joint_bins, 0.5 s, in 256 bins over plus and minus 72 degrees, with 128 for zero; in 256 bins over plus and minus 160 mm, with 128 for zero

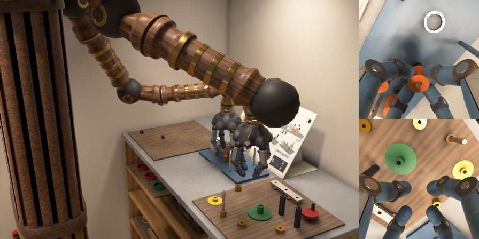R joints 59 69 -114 115 60 -79 -27, 541 -236 161, 0 0 -100, 0 100 0, 40, tips 0 -30 179, 30 0 179, 0 30 179, -30 0 179. L joints 27 28 -60 85 25 -98 114, 656 88 75, 0 -2 -100, -18 -98 2, 26, tips 0 23 178, 23 0 177, 0 -23 178, -22 0 178. Torso joints 604. Base. Camera -222 -1219 826, 41 83 -36, 89 -45 -1

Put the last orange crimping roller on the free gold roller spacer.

128 128 128 128 128 128 128 51 128 128 128 128 128 128 128 128 128 128 128 128 128 128 128 126 128 130 128 42 128 136 131 139 128 133 128 118 132 117 128 133 128 128 128 128
